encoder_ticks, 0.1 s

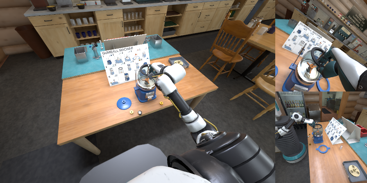R joints 8 35 126 17 -72 30, 502 -340 261, 35 2 -94, 93 -15 34, 2, tips 17 38 123, 24 56 126, 6 55 125, -10 43 56, -22 42 51. Torso joints 335. Base. Head -25 48. Camera 82 -38 711, 57 -28 -77, -42 -91 2
2134,2442,3482,2244,1232,2388,2,17,38,123,24,56,126,6,55,125,-10,43,56,-22,42,51,335,0,0,2048,1765,2594

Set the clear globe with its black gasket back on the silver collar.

2113,2447,3487,2230,1258,2398,0,19,80,97,18,28,111,4,31,108,-10,43,56,-21,41,52,335,0,0,2048,1766,2595
